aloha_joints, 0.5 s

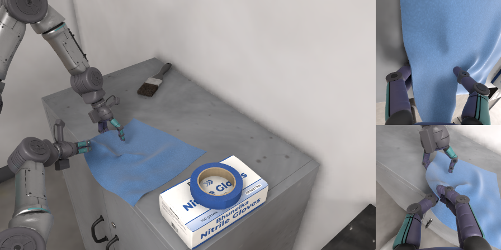R joints 71 -10 89 106 25 58 -52, 222 231 77, 31 81 -50, 94 -18 30, 0, tips 0 -2 97, 8 3 98, -8 4 98. L joints 162 41 -33 126 27 -8 77, 266 328 23, 38 -19 -91, 80 -42 43, 40, tips 0 26 96, 8 -25 97, -8 -25 97. Torso joints 336. Camera 533 -398 662, -8 78 -62, 99 10 1
[2.827, 0.713, -0.580, 2.202, 0.476, -0.145, 1.347, 0.48, 0.000, 0.026, 0.096, 0.008, -0.025, 0.097, -0.008, -0.025, 0.097, 1.241, -0.170, 1.556, 1.854, 0.439, 1.011, -0.916, 0.00, 0.000, -0.002, 0.097, 0.008, 0.003, 0.098, -0.008, 0.004, 0.098, 0.336]

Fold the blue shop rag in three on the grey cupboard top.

[2.776, 0.710, -0.581, 2.087, 0.472, -0.239, 1.354, 0.48, 0.000, 0.025, 0.096, 0.008, -0.026, 0.096, -0.008, -0.026, 0.097, 1.241, -0.170, 1.556, 1.854, 0.439, 1.011, -0.916, 0.00, 0.000, 0.015, 0.087, 0.008, -0.011, 0.091, -0.008, -0.010, 0.091, 0.336]
